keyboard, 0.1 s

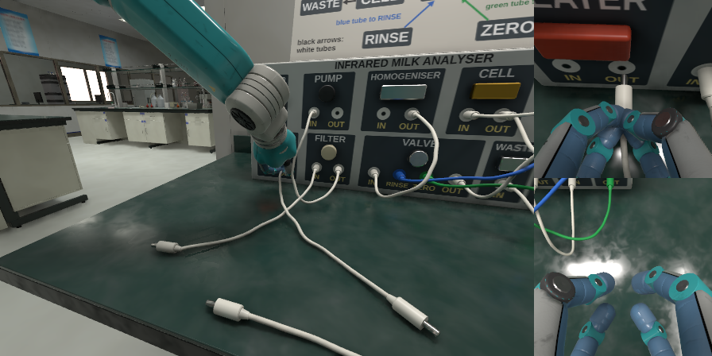R 469 -30 137, 18 82 54, 49 40 -77, 22, tips 0 -18 123, 18 0 123, 0 18 123, -18 0 123. L 34 136 480, 22 65 73, 81 -54 24, 0, tips 0 3 121, 5 0 122, 0 -9 123, -9 0 123. Base. Head 19 19. Camera 197, 0 33 95, 100 0 0

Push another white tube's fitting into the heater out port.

L> w1 k1
